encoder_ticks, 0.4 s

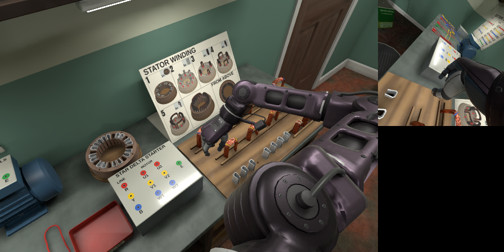R joints 106 124 -119 112 112 -63 -72, 228 -413 137, 0 0 -100, 61 79 1, 15, tips 13 20 104, 13 59 105, 5 36 62, -8 34 55, -18 33 50. Torso joints 714. Base. Camera 106 -46 674, 32 -59 -74, -90 -44 -4
3251,3455,697,3327,3317,1327,1231,15,13,20,104,13,59,105,5,36,62,-8,34,55,-18,33,50,714,0,0,2048

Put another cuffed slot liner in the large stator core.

3199,3522,643,3294,3347,1284,978,11,13,22,104,13,57,105,6,36,62,-8,34,55,-18,32,50,714,0,0,2048
